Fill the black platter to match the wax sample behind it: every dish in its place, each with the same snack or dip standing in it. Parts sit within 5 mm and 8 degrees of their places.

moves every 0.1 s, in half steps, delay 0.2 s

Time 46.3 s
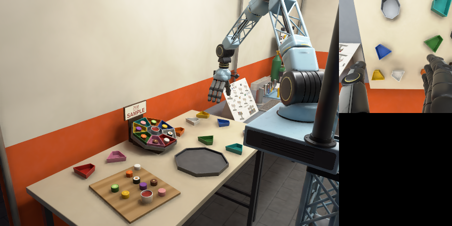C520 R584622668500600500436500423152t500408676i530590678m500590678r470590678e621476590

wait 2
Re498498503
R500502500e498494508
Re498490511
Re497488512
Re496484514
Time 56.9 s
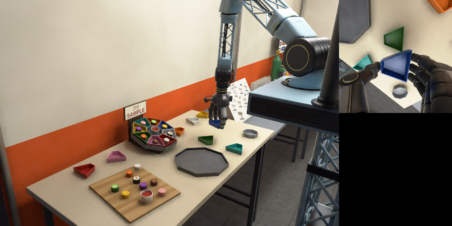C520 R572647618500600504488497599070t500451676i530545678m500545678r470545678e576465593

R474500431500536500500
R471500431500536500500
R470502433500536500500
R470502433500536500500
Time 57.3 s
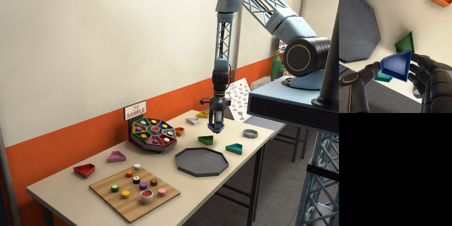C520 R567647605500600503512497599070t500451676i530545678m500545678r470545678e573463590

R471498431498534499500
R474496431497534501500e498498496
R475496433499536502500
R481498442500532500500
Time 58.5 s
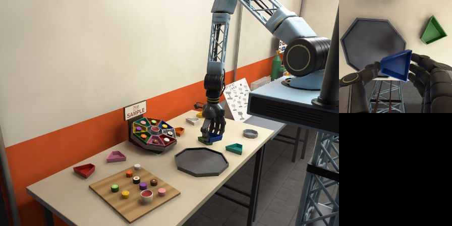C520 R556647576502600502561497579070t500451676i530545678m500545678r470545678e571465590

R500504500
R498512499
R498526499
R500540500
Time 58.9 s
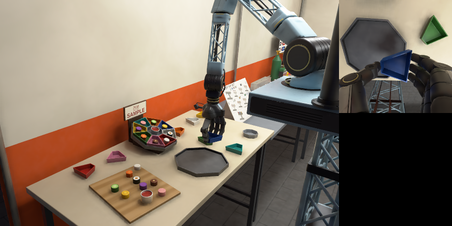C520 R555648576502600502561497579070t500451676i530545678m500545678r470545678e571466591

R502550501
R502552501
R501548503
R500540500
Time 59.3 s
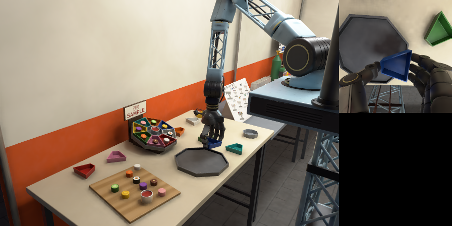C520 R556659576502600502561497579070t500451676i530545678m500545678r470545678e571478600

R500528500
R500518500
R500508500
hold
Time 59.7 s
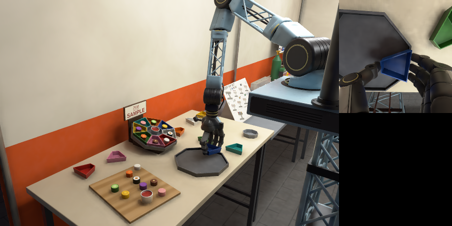C520 R555665576502600502561497579070t500451676i530545678m500545678r470545678e572485604

hold
R500500500
R499502502
R499506502
R501508503
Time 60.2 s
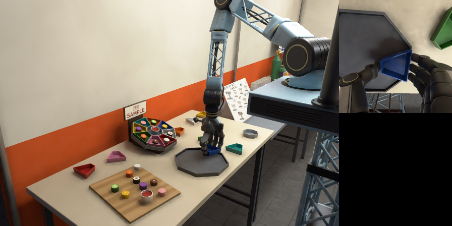C520 R555666577502600502561497579070t500451676i530545678m500545678r470545678e572486605

R502510501
R500512500
R500510500
R501504503
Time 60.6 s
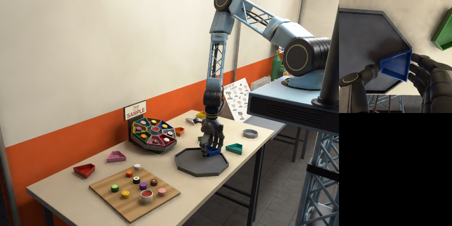C520 R556668577502600502561497579070t500451676i530545678m500545678r470545678e572488606

R501502503500498500500
hold
R500500500500500500500
hold
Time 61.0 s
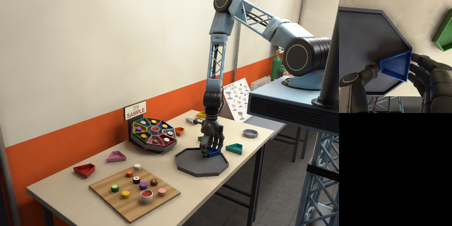C520 R556669577502600502561497580070t500451676i530545678m500544678r470544678e571489606

Rt500510499i500495500m500495500r500495500
Rt500503500i500498500m500498500r500498500
Rt500499500i500501500m500501500r500501500
hold
Rt500499500i500501500m500501500r500501500
Ri500501500m500501500r500501500
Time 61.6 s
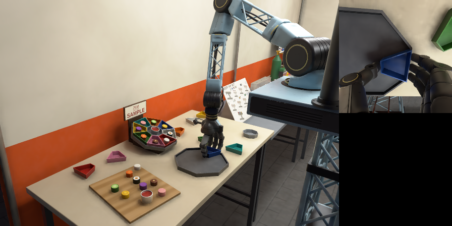C520 R556669577502600502561497579073t500449676i530546678m500546678r470546678e571490606

Rt500497500i500503500m500503500r500503500
Rt500493500i500509500m500509500r500508500
Rt500491500i500509500m500509500r500509500
Rt500495500
hold
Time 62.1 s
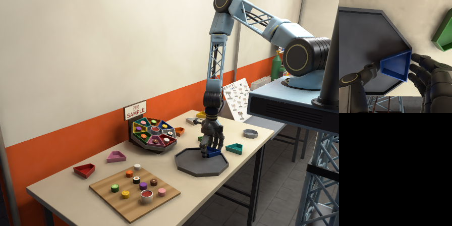C520 R556669577502600502561497579082t500446676i530551678m500551678r470550678e572490606

hold
hold
hold
R499490497
R499478497
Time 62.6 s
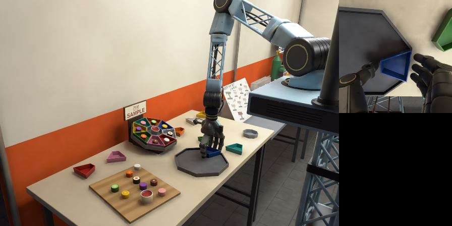C520 R556669577502600502561497579090t500442676i530555678m500555678r470555678e572490606

R499460502500498500500
R500448507500496500500t500499500i500502500m500502500r500502500e496438465
R502454520500488500500t500498500i500503500m500503500r500503500
R505468534500478500500
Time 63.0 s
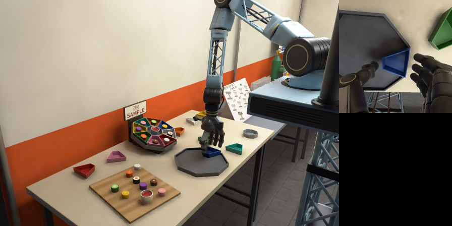C520 R555663577502600502560497580090t500442676i530555678m500555678r470555678e571484603

R504484547501470498500
R504496556501466498500
R504498559498464499500
R506498557498464499500
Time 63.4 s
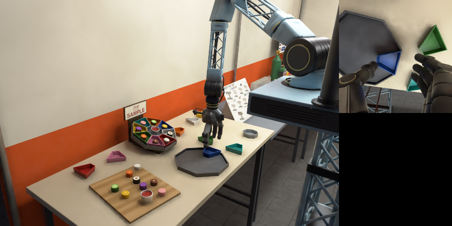C520 R556657586501600503544497590094t500441676i530558678m500558678r470558678e569474596

R505498557501464498500
R504500556503464499500
R504500559502464501500
R506500560500464500500
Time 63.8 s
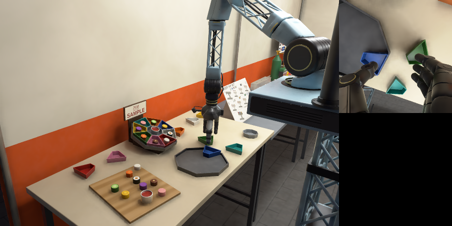C520 R557657599501600503514497599094t500440676i530558678m500558678r470558678e564472591

R504500559500464500500
R502504555500466500500
R504520544500474500500
R504538533502482501500
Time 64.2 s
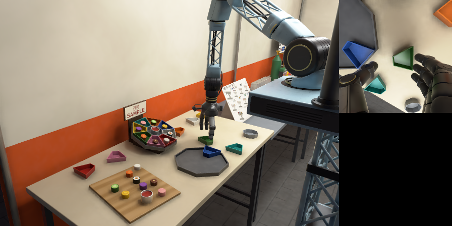C520 R558657612500600502487498599094t500440676i530558678m500558678r470558678e565474593

R503554518503490499500
R503560507
R502546501
R501526498
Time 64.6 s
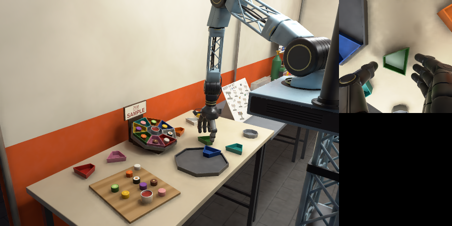C520 R559666617500600503478497597094t500440676i530558678m500558678r470558678e565481598

R500510500
hold
hold
hold
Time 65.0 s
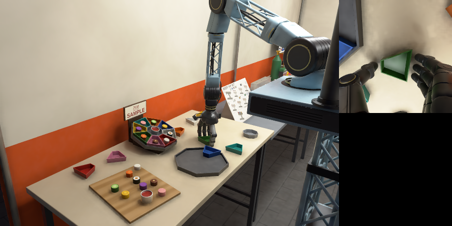C520 R559671617500600503478497598094t500440676i530558678m500558678r470558678e565487601

Rt500502500i500498500m500498500r500498500
Rt500506500i500495500m500495500r500495500
Rt500505500
Ri500495500m500495500r500495500
Rt500503500i500495500m500495500r500495500
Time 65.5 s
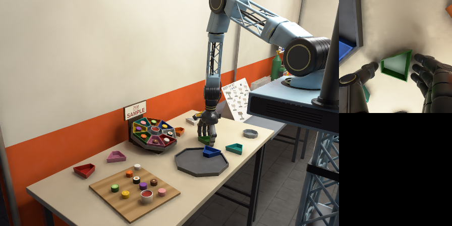C520 R559671617500600503478497598087t500444676i530554678m500554678r470554678e565487601

Rt500504500i500495500m500495500r500495500
Rt500504500i500495500m500495500r500495500
Rt500505500i500495500m500495500r500495500
Rt500505500i500495500m500495500r500495500
Rt500505500i500495500m500495500r500495500
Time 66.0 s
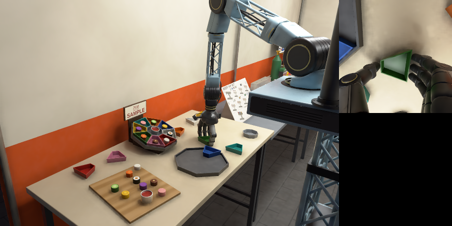C520 R559671617500600503478497598077t500448676i530549678m500548678r470548678e565487601

Rt500500499i500495500m500495500r500495500
Rt500503500i500499500m500499500r500499500
Rt500508499i500498500m500498500r500498500
Rt500514499i500497500m500497500r500496500
Ri500495499m500495499
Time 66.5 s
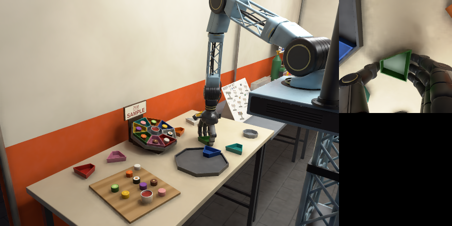C520 R559671617500600503478497598071t500450676i530545678m500545678r470545678e565487601

Rt500513498i500493499m500493499r500493499
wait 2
R500490500
R500476500
R500458500500498500500
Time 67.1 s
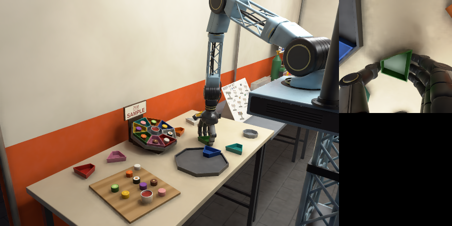C520 R559671617500600503478497598070t500452676i530545678m500545678r470545678e565487601

R498444496500496500500
R495450485500488500500
R489466475500478500500
R484482465498470499500
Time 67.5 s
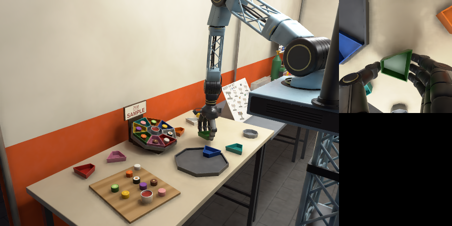C520 R558660616499600504474496596070t500452676i530545678m500545678r470545678e566477596

R481492458498466499500
R482496456500464500500
R484498457500462500500
R485498458498462499500
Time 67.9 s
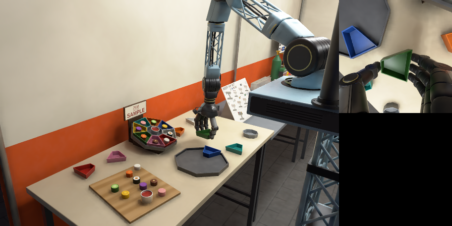C520 R555658608499600503454497589070t500452676i530545678m500545678r470545678e564474593

R483500459498464499500
R481498461500464500500
R483498459500462500500
R482498456499462502500
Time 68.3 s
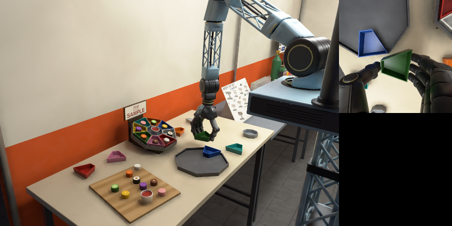C520 R551658599498600502431497572070t500452676i530545678m500545678r470545678e561473590

R482500456500464500500
R484500457500464500500
R481500458500464500500
R482498459500464500500
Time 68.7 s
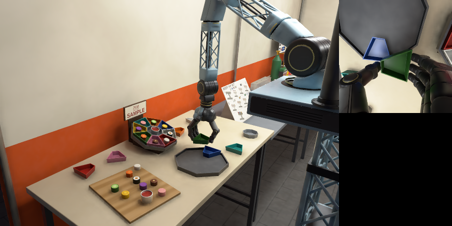C520 R547658589497600502411497546070t500452676i530545678m500545678r470545678e555473585

R485498458498464499500
R485496459498462499500
R484496460500462500500
R484498457500464500500
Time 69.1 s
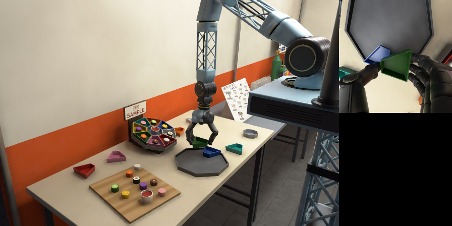C520 R543657580498600500402498519070t500452676i530545678m500545678r470545678e549472579

R485500456500464500500
R485498456500464500500
R484496457500464500500
R485498458500462500500e481498473
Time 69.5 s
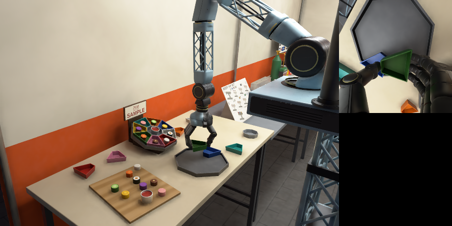C520 R540657570497600500400497491070t500452676i530545678m500545678r470545678e543472572

R485500459500462500500
R487498460499464502500
R485498458499464502500
R484498460500464500500
